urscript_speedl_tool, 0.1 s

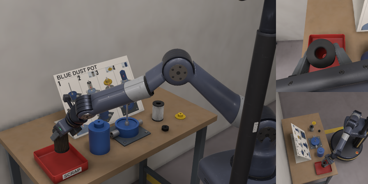R -285 720 1071, -54 75 38, 57 -1 82, 56. Camera 866, 1 45 89, 100 -2 0

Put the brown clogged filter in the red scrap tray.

speedl(in_tool([-0.005, -0.002, 0.008, 0.00, 0.00, 0.00]), a=5)
rq_move(139)
